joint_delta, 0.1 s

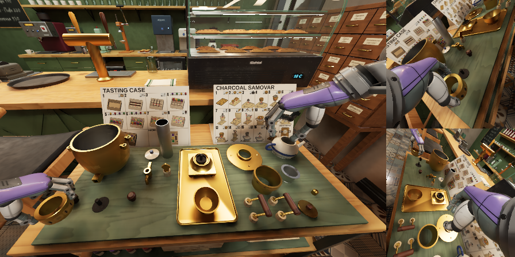R joints 108 86 -53 119 110 -74 -15, 421 -282 262, 0 0 -100, 64 76 0, 31, tips 15 24 124, 24 70 125, 6 70 125, -10 40 67. L joints 72 102 -57 121 108 -37 -30, 398 345 97, 0 0 -100, -75 66 0, 60, tips 15 -10 125, 24 -86 125, 6 -85 125, -10 -42 56. Torso joints 343. Base. Head -8 37. Camera 196 -12 476, 79 -11 -60, -14 -99 0

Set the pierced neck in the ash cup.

R500500500500500500500501t500499500i500500500m500500500r500500500 L495454582562357446726485t502468494i499518498m500516497r500500500
